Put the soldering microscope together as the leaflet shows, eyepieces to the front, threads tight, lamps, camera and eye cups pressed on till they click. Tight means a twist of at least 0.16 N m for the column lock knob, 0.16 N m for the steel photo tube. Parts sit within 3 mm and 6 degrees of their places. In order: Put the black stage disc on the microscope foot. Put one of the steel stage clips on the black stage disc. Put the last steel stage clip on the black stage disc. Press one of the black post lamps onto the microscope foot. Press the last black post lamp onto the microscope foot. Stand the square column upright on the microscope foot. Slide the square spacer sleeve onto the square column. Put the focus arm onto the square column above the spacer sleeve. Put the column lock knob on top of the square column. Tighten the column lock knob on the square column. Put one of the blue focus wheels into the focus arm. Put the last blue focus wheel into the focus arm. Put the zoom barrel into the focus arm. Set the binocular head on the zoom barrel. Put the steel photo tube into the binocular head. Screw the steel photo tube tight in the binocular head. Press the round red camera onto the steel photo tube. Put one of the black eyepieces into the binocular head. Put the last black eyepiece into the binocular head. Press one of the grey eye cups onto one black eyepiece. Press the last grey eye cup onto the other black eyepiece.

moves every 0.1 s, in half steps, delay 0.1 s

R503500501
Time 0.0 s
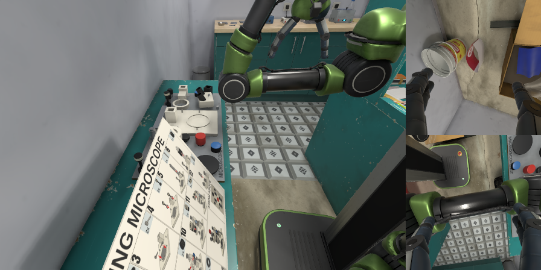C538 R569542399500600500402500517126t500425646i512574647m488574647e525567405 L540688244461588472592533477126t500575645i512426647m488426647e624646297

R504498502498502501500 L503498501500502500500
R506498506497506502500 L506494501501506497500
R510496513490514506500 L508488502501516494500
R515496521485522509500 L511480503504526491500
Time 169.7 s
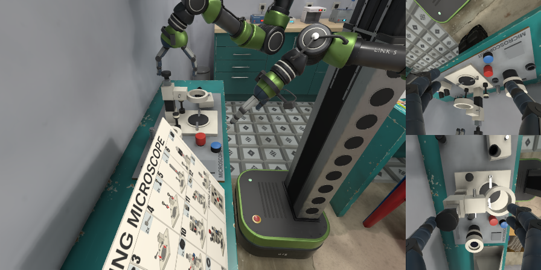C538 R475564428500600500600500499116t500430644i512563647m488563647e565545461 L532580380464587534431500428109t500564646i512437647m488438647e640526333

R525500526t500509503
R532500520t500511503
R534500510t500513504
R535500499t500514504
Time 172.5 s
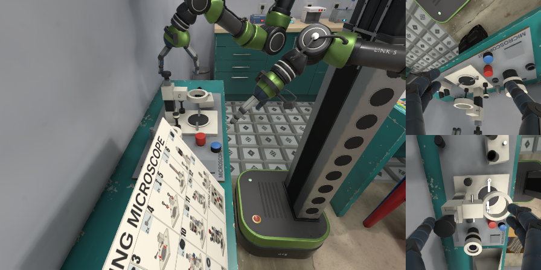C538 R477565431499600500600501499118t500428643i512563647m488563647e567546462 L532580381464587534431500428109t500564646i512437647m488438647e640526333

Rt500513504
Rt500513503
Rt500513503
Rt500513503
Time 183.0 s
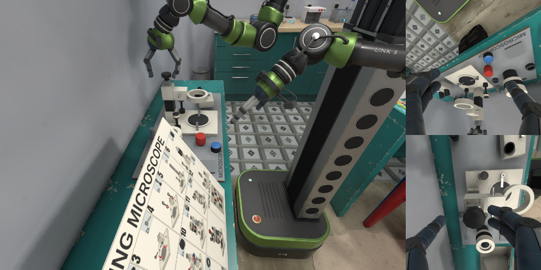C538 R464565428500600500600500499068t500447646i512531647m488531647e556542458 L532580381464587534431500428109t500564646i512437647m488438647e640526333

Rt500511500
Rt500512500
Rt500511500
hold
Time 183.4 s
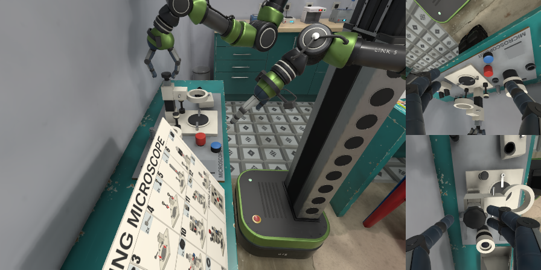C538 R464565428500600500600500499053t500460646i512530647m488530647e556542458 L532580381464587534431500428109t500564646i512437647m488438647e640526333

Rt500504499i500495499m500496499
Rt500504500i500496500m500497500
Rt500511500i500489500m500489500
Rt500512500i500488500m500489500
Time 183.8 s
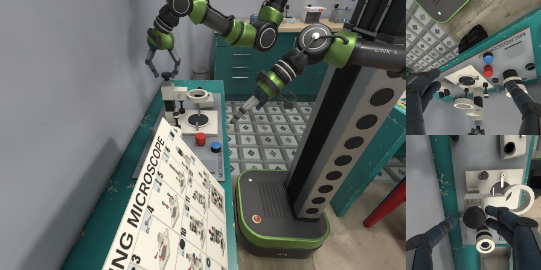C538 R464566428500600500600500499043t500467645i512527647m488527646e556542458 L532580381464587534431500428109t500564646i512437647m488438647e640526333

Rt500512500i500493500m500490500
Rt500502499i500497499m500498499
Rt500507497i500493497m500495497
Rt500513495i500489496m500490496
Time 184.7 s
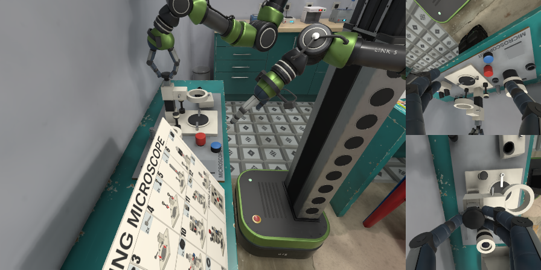C538 R464566428500600500600500495029t500475645i512522647m488521646e555541458 L532580381464587534431500428109t500564646i512437647m488438647e640526333

R502496504500584500500
R502496504501588502500
R501496502501586502500
R503496501501566502500
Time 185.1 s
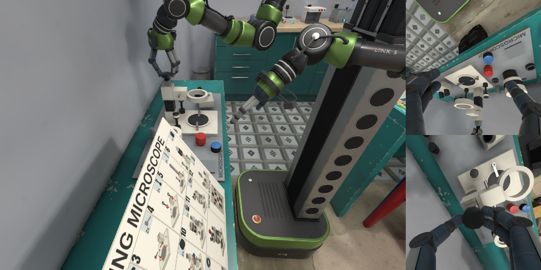C538 R464566428501600500590499456029t500475645i512521647m488522646e553540455 L532580380464587534431500428109t500564646i512437647m488438647e640526333

hold
hold
hold
hold
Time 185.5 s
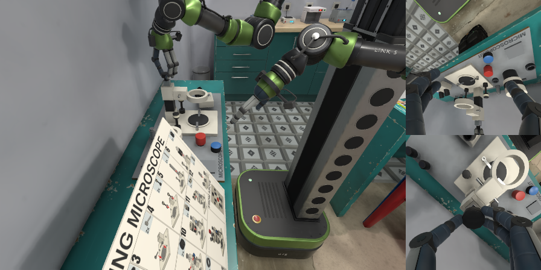C538 R464566428500600500574500433029t500476645i512521647m488521646e550538452 L532580380464587534431500428109t500564646i512437647m488438647e640526333

hold
R501496502t500511497i500490497m500490497 L496506502496500497500t500497500i500502500m500503500
Rt500504499i500496499m500496499 L488514503492500493500t500488500i500511500m500512500
R501496502500500500500t500499500i500501500m500501500 L474530506484498485500t500488500m500512500
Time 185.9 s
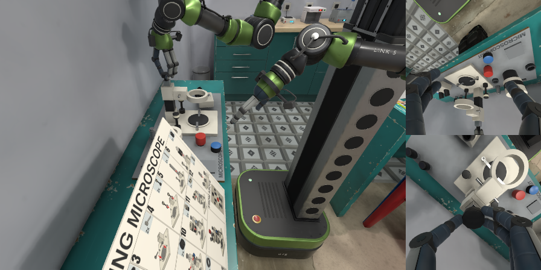C538 R464565428500600500574500433029t500475645i512521647m488522646e550538452 L532580380465587534431500428106t500562646i512439647m488439647e640526333

Rt500498500i500502500m500502500 L461542507476498478500t500489500i500511500m500512500
R501490502t500497500i500503500m500503500 L451550508471500472500t500489500i500511500m500512500
R504482503498500501500t500496500i500504500m500504500 L446554508467500467500t500488500i500511500m500512500
R510468511495498503500t500489500i500514499m500512500 L445554511465500464500t500488500i500511500m500512500
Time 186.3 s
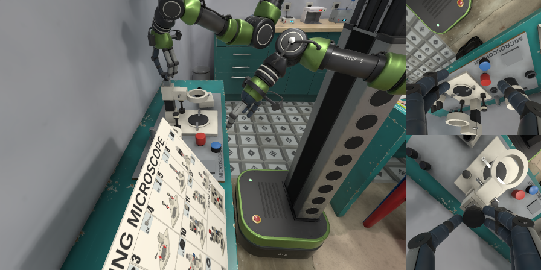C538 R464565428500600500574500433035t500472645i512524647m488524647e550538452 L526587381475594522431499427076t500547646i512453647m488455647e629535338

R520458524491496504500t500482500i500520499m500519500 L446552512463500464500t500489500i500512500m500510500
R540462552486492509500t500476501i500525500m500525500 L445548515465500464500t500495500i500505500m500505500
R560476580483490510500t500473500i500526500m500527500 L445546515465500464500t500496500i500505500m500504500
R578494603482488509500i500520500m500521500 L449544513467498463500t500496499i500503499
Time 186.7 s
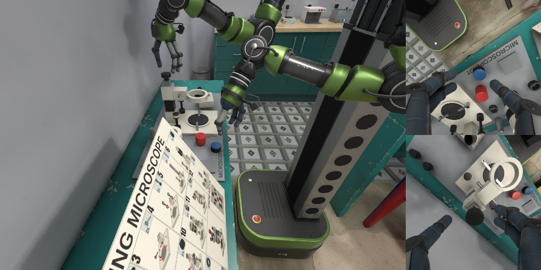C538 R467559432497600495576499435079t500451646i512547647m488546647e552539454 L518596382495600504431499428054t500536646i512464647m488465647e610546349

R587504613482490509500 L455542513468498465500t500489498i500508499m500508499
R593508615484490508500m500505499 L463536511471500467500t500496499i500503499m500503499
R594510613486492509500 L472532507475500472500t500502500i500500501m500499500
R593510611488492508500 L483526506480500476500t500505501i500498500
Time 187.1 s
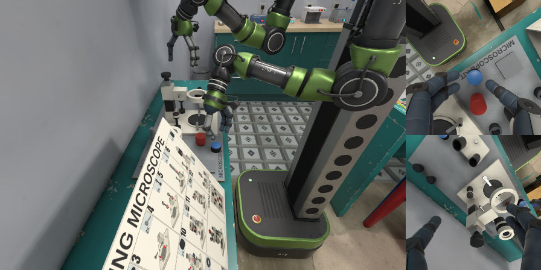C538 R480560449493599485580497440109t500436645i512562647m488562647e568547466 L511603383514598487431500427042t500529644i512469646m488470646e592550359

R595512610488492508500 L488522503482500482500
R595512607489494510500 L495516503488500488500
R596514605489494510500 L496510502492500493500
R596514598489496510500 L498506501496500495500
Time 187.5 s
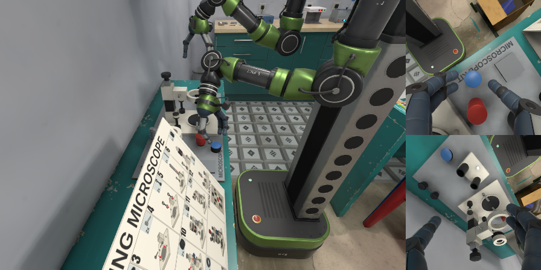C538 R494562467489597478582497443109t500436645i512562647m488563646e587550473 L509607384524595478431500427049t500533645i512467646m488468646e583550365

R592512591491498509500
R583510580494498510500
R573508569495500509500
R560506556
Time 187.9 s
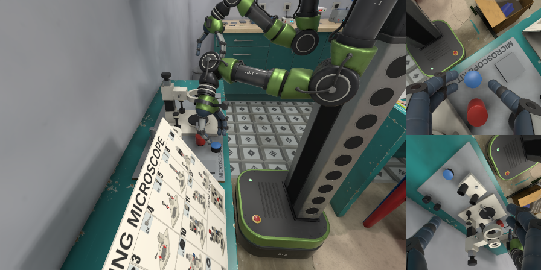C538 R508564481484595473583498445109t500436645i512562647m488563646e605550471 L509607384525594476431500427049t500533645i512467646m488467646e581550366

R550504545498502505500
R535502532
R526500521
R515498513501500502500
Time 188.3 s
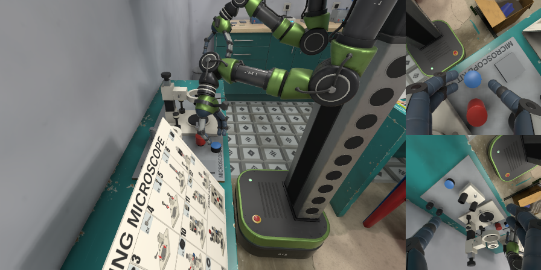C538 R515565488481594471583500444109t500436645i512562647m488563646e613548465 L509607384525594477431500427049t500533645i512467646m488467646e581550366

hold
hold
hold
R502500499
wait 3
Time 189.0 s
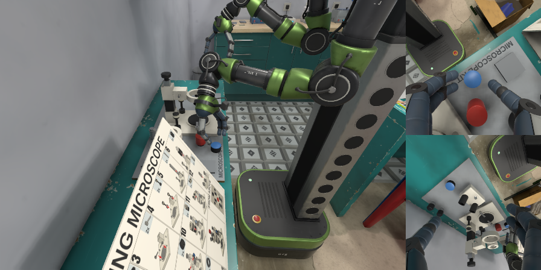C538 R516565489481594472583500444109t500436645i512562647m488563646e614547464 L509607384525594477431500427049t500533645i512467646m488467646e581550366

hold
R503500496 L503498496
hold
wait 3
L502510499
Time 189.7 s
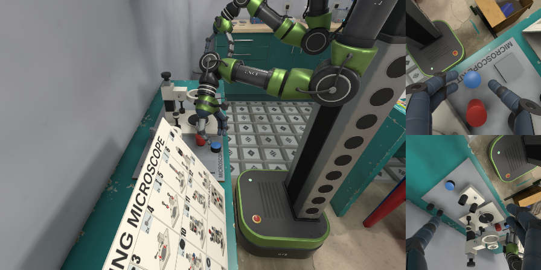C538 R516565489481594472583500444109t500436645i512562647m488563646e614547464 L509607384525594477431500427049t500533645i512467646m488467646e581550366

L502522499
L502536499
L502544499
L504544498
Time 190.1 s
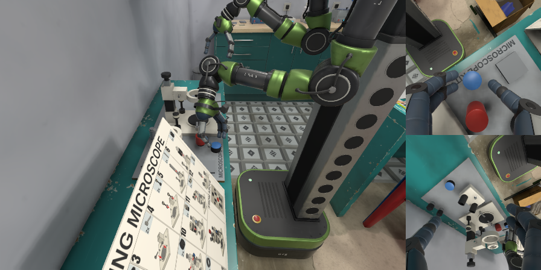C538 R516565489481594472583500444109t500436645i512562647m488563646e614547464 L509611384525594476431500427049t500533645i512467646m488467646e581550366

L502538499
L503528501
L503518501
hold
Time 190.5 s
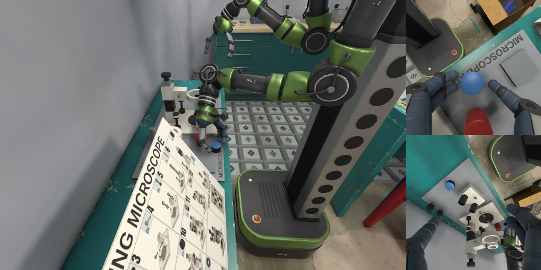C538 R516565489481594472583500444109t500436645i512562647m488563646e614547464 L509617384525594476431500427049t500533645i512467646m488467646e580550366

hold
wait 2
Lt500492500i500508500m500508500
L502500499t500488500i500511500m500512500
Lt500488500i500511500m500512500
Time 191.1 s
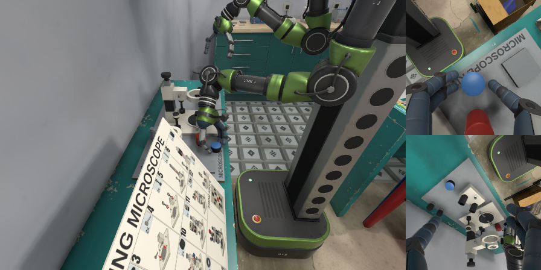C538 R516565489481594472583500444109t500436645i512562647m488563646e614547464 L509618384525594476431500427046t500532645i512469646m488469647e580550366

Li500511500m500510500
Lt500496498i500502499m500503499
Lt500488495i500507497m500509496
R502498499 Lt500480491i500513495m500514494
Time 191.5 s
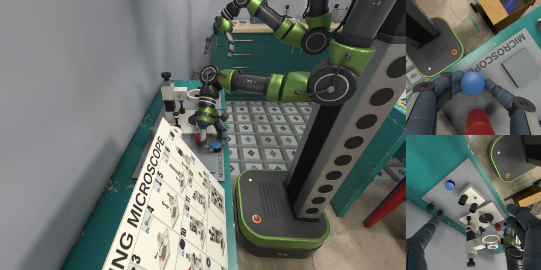C538 R517565489481594472583500444109t500436645i512562647m488563646e614547464 L509617384525594477431500427031t500525646i512477647m488476647e580550366

Li500514495m500515494
L502492499t500481493i500516495m500517495
L504482498m500518495
L504470498504500500500
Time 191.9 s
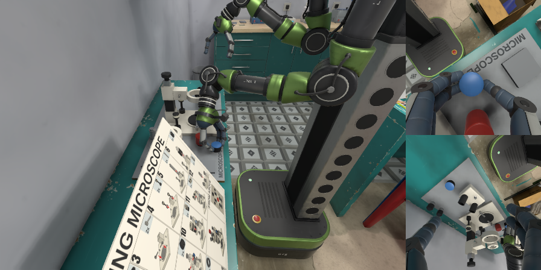C538 R516565489481594472583500444109t500436645i512562647m488563646e614547464 L509618384525594477431500427029t500522644i512476646m488476646e580550366

L504456498510500498500
L499450503522498494500
L494448510531498492500
L488450517541496489500
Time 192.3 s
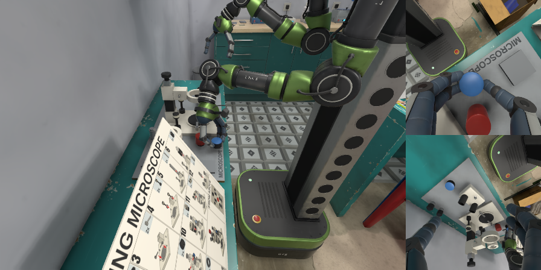C538 R516565489481594472583500444109t500436645i512562647m488563646e614547464 L509612384526595481432504427029t500522644i512476646m488476646e582550365

L483454524546498489500
L475458532548498490500
L471460536549498492500
L465464539549498492500
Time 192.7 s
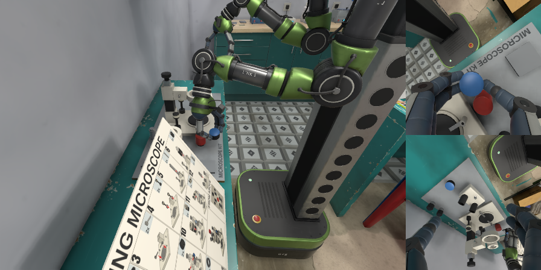C538 R516565489481594472583500444109t500436645i512562647m488563646e614547464 L507605388532595504434525430029t500522644i512476646m488476646e580550365

L462464540550498494500
L459468539550500494500
L456468539551500496500
L457470536551500496500
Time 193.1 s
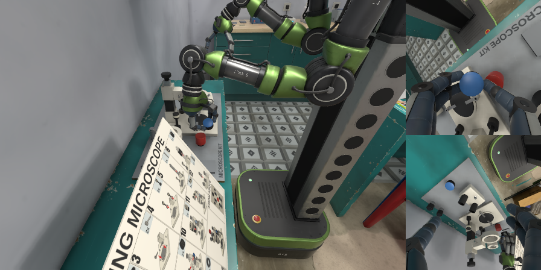C538 R516565489481594472583500444109t500436645i512562647m488563646e614547464 L501599395536589529436546439029t500522644i512476646m488476646e575550366

L453472531549498496500
L450472526549498496500
L448472520549496496500
L446472517551496496500
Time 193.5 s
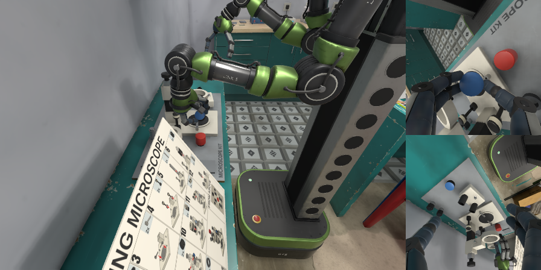C538 R517565489481594472583500444109t500436645i512562647m488563646e614547464 L493595401538577552437562453029t500522644i512476646m488476646e568549366

L447472514550496498500
L445472511550496498500t500485495i500515495m500516495
L448472507550494498500t500489497i500512496m500513496
L452474505550494498500
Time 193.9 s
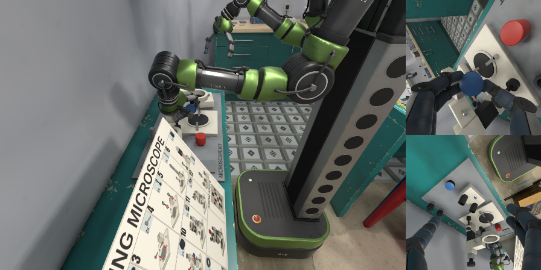C538 R516565489481594472583500444109t500436645i512562647m488563646e615547464 L485590404538559571439574471029t500522644i512476646m488476646e560547365

L456478505547494497500t500488497
L463482506544494499500t500487496i500511497m500512496
L470486507538494500500
L480490509530494499500
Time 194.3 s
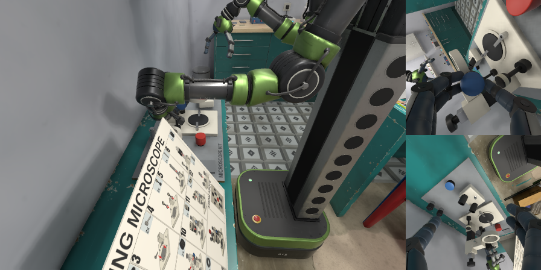C538 R516565489481594472583500444109t500436645i512562647m488563646e615547464 L477586406537537585441580490029t500524645i512477646m488477646e553545362

L489494510526496499500
L495496509520496499500
L499498507515498499500
L501498506
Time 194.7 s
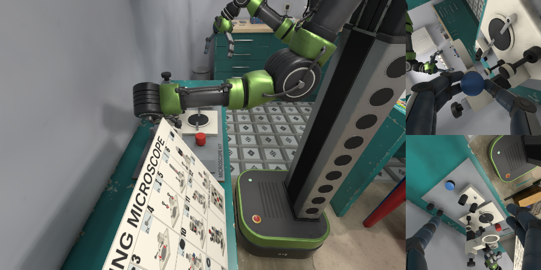C538 R517565489481594472583500444109t500436645i512562647m488563646e615547464 L474585407535523591442581501029t500524645i512477646m488477646e550544361

hold
hold
hold
hold
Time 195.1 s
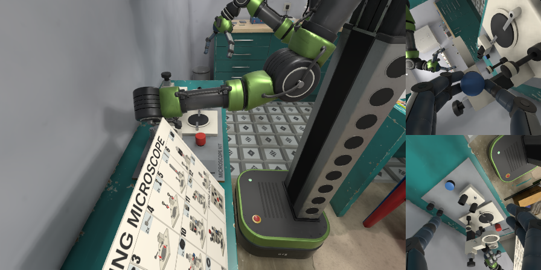C538 R517565489481594472583500444109t500436645i512562647m488563646e615547464 L474585408535520592442581504029t500524645i512477646m488477646e550544361

L504500505502496499500
L505500511504494500500
L505500515504492500500
L504500518504492500500
L502500519
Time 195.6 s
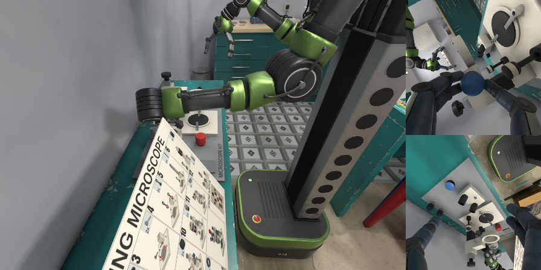C538 R516565489481594472583500444109t500436645i512562647m488563646e615547464 L474585409533518593442582504029t500524645i512477646m488477646e551544361

L505500520
L503500521
L504500522
L503498525
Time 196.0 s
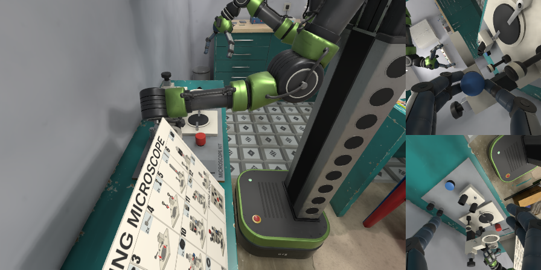C538 R517565489481594472583500444109t500436645i512562647m488563646e615547464 L475585412530517594442582504029t500524645i512477646m488477646e553545362

L504498527
L504498522
L503498516
L502498510
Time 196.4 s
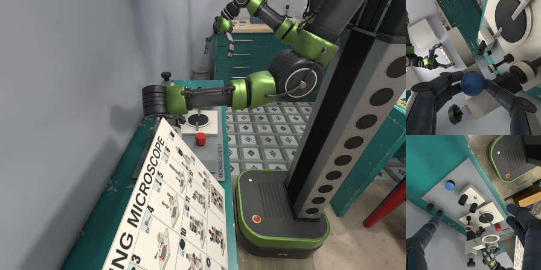C538 R516565489481594472583500444109t500436645i512562647m488563646e615547464 L475585416530517594442582504029t500524645i512477646m488477646e553545363

L503498505501500502500
Lt500485496i500512497
Lt500483494i500513496m500514496
Lt500481493i500515495m500515495
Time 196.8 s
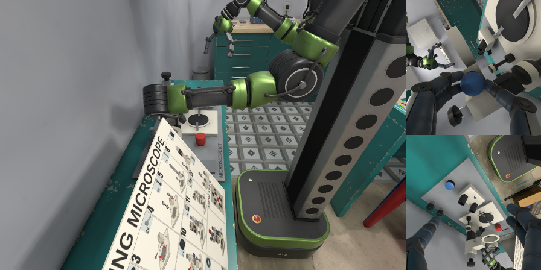C538 R517565489481594472583500444109t500436645i512562647m488563646e615547464 L475585417530517594442581504029t500523645i512477646m488477646e553545364

Li500516495m500516495
R501502502t500505500i500497500m500495500 Lt500485495i500512496m500512496
R495510503502500499500t500512500i500489500m500487500 L503500501t500495499i500504499m500504499
R485524505505498497500t500512500i500489500m500487500 Lt500501500i500499500m500499500
R467550509510496493500t500512500i500489500m500488500 Lt500502500i500498500m500498500
R448576512515494490500t500512500i500489500m500488500 Lt500503500i500497500m500497500
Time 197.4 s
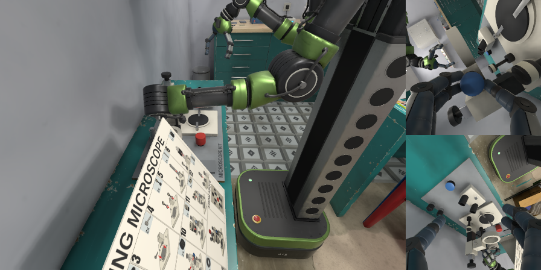C538 R516566489481594473583500444090t500446645i512554647m488552646e614548465 L475585417530517594442581504031t500524645i512476646m488476646e553545363

R434598514521494488500t500512500i500489500m500487500 Lt500504500i500496500m500496500
R425610514523494487500t500512500i500489500m500488500 L502498499t500514500i500488500m500488500
R426614513524494486500t500505500i500488500m500495500 L500498491t500520500i500480500m500481500
R430610511524492486500t500505500i500495500m500495500 L500498482t500525500i500475500m500475500
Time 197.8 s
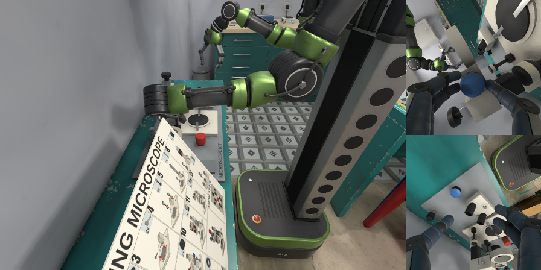C538 R506580492488597481585500447063t500460645i512541647m488538646e607549469 L475585418530517594442581504042t500530645i512470646m488471646e553545364

R440602509523492489500t500504500i500495500 L500494471497498504500t500526500i500472500m500473500
R449592509522494490500t500504500m500497500 L500488467494498510500t500519500i500481500m500480500
R461578507516494492500t500502500 L504480463484494518500i500490500
R472564507513496494500t500506499i500495499m500495500 L511476462478492524500
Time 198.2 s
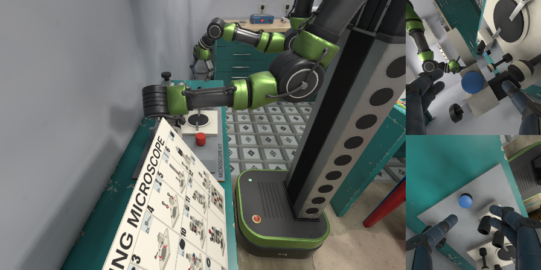C538 R496597494496600493587500450052t500465646i512534647m488534646e598550472 L475585414529519594440580503103t500560646i512440647m488441647e554545363

R483546506509496496500t500501500i500499500m500499500 L527474463470488525500
R493532503508498498500t500499500 L541476465465484523500
L557480466461482521500
R500508500 L568486470460478519500
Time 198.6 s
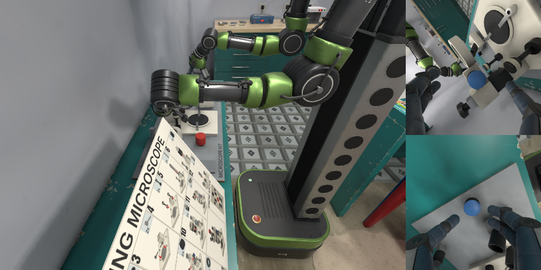C538 R492606495500600499588500452047t500468645i512532647m488532647e593550473 L477582408520536591431571488110t500564645i512437647m488437647e564548362

L575490471462478518500
R500500500500500500500 L582494472462478518500
L586496472462478518500
L589498473461478521500
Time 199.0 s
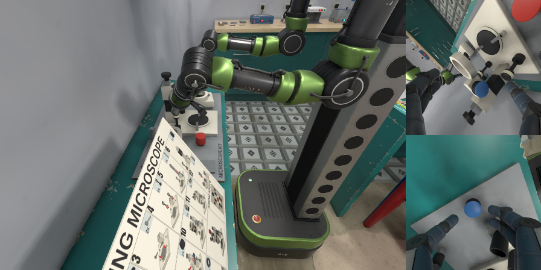C538 R492607495500600500588500452049t500466645i512532647m488532647e593550473 L488581403505556583427559465110t500564645i512437647m488437647e583550363

L593498471461480521500
L596498470461482521500
L600496463461482521500
L604496457459482522500
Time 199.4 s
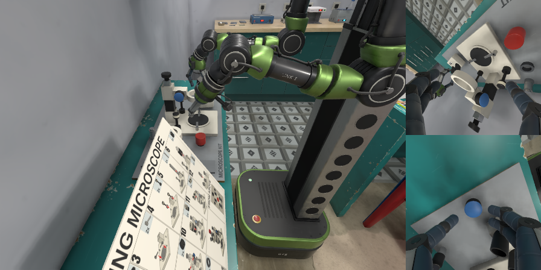C538 R492607495500600500588500452049t500466645i512532647m488532647e593550473 L502581398489572568427541445110t500564645i512437647m488437647e605548361

L606494452462484523500
L604492448464486522500
L595492448469488519500
L583492451473492517500
